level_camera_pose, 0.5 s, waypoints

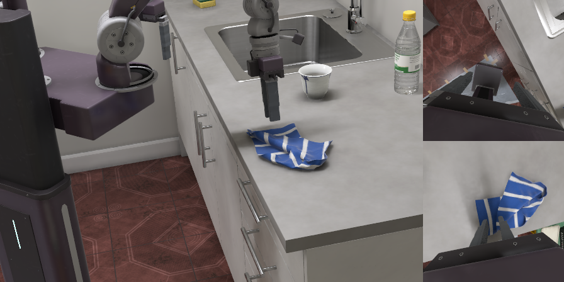R 83 725 1525, 4 99 -16, 22 -17 -96, 28. L -230 659 1847, 0 100 0, 83 0 -55, 110. Camera 787, -4 46 89, 100 9 0
R521681631504599484522483404028 L442665712500600500583500445110

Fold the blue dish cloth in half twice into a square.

R521686637500600500522500402029
